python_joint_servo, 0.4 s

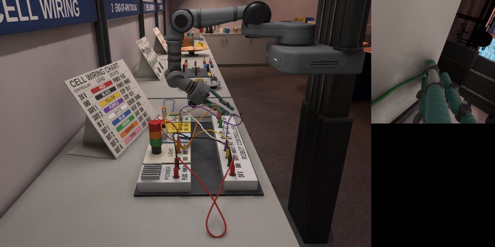R joints 17 -12 86 93 -27 66 12, 296 -91 23, -82 -5 -57, -24 -88 41, 26. Torso joints 859. Base. Camera 458 1173 475, 3 -93 -37, -100 -2 -2
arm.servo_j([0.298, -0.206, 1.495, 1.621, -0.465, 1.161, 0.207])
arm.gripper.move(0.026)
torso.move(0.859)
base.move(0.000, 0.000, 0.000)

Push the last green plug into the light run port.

arm.servo_j([0.300, -0.206, 1.502, 1.620, -0.465, 1.145, 0.208])
arm.gripper.move(0.014)
